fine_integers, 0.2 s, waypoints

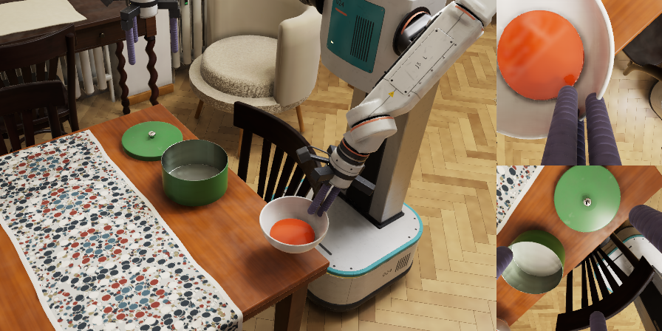R 695 -145 304, 0 0 -100, 0 -100 0, 116. L 564 365 101, 30 -17 -94, -51 -86 -1, 11. Camera 1237 976 937, -48 -61 -63, -81 59 4
69521,-14488,30405,31397,-3,-34,11600,56392,36492,10080,29028,-8070,5189,1101

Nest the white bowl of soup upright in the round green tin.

69536,-14488,30390,31409,-4,-16,11600,56619,35245,10965,29024,-8089,5328,33
